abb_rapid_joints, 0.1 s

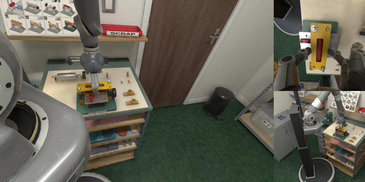R joints -16 39 9 123 -23 22 -11, 454 174 933, 0 0 -100, 72 70 0, 50, tips 0 -38 175, 30 111 168, 0 35 178, -30 113 167. Torso joints 909. Base. Camera 65 -191 1374, 70 26 -66, 45 -88 13
MoveAbsJ [-16.0,39.1,8.7,123.4,-22.7,21.8,-10.5], vmax, fine, tool0;
g_MoveTo 49.7;
Set_thumb [0.0,-37.6,175.5];
Set_index [30.3,111.1,168.1];
Set_middle [0.0,35.5,177.7];
Set_ring [-30.3,112.7,167.0];
Set_torso [908.7];
Set_base [0.0,0.0,0.0];

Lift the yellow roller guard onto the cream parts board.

MoveAbsJ [-15.9,39.0,8.8,123.4,-22.7,21.9,-10.6], vmax, fine, tool0;
g_MoveTo 35.0;
Set_thumb [0.0,-18.5,170.7];
Set_index [30.3,109.5,169.3];
Set_middle [0.0,5.6,168.9];
Set_ring [-30.3,109.1,169.0];
